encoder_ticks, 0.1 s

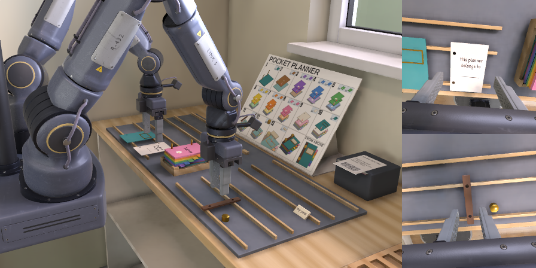R joints -1 30 -10 116 -26 35 14, 403 -252 70, 0 0 -100, 1 -100 0, 33. L joints -16 35 -8 116 -27 36 33, 401 147 70, -1 0 -100, 0 -100 0, 83. Torso joints 480. Base. Camera -88 -1059 552, 45 82 -35, 88 -48 1
2032,2384,1935,3364,1750,2451,2208,33,1867,2451,1962,3366,1745,2454,2419,83,480,0,0,2048

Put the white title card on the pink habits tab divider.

2031,2384,1934,3365,1750,2452,2208,33,1870,2452,1958,3369,1742,2450,2416,83,480,0,0,2048
